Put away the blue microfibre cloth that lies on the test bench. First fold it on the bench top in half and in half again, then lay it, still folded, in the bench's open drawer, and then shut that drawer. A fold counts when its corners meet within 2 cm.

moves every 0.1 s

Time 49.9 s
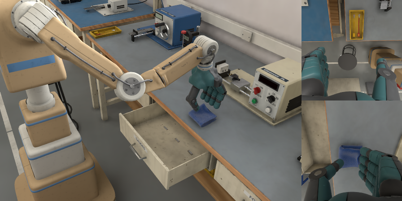C535 R551679504508600504584491554050t500461680i543536683m514536683r486536683l457536683e475633462 L379620737503600501551500414156t500597680i543407683m514407683r486407683l457407683e353541657

R484507488500500502500
R491509493
R496506497
hold
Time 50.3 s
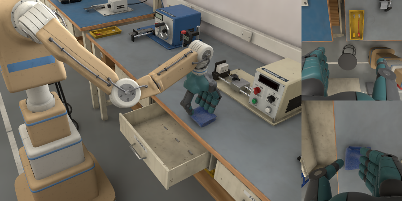C535 R547682501506600504584493554050t500461680i543536683m514536683r486536683l457536683e472636458 L379620737502600501551500414156t500597680i543407683m514407683r486407683l457407683e353541657

hold
hold
R498502497
R496509494500502500500
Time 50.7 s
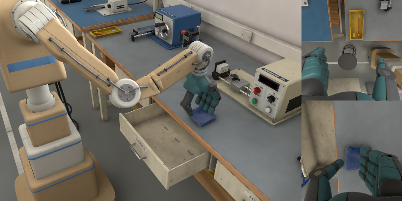C535 R546683501506600504584493554050t500461680i543536683m514536683r486536683l457536683e472636458 L379620737502600501551500414156t500597680i543407683m514407683r486407683l457407683e353541657

R495514493
R497515495500501500500
R498511497
R499505499
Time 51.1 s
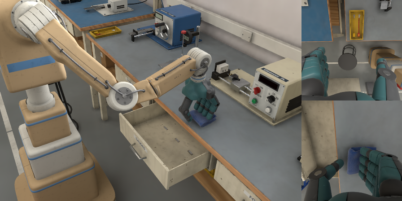C535 R545689499506600504585493552050t500461680i543536683m514536683r486536683l457536683e470639458 L379620737502600501551500414156t500597680i543407683m514407683r486407683l457407683e353541657

R494502496
R485501490501501498500
R478501485503501496500
R475502482505501494500
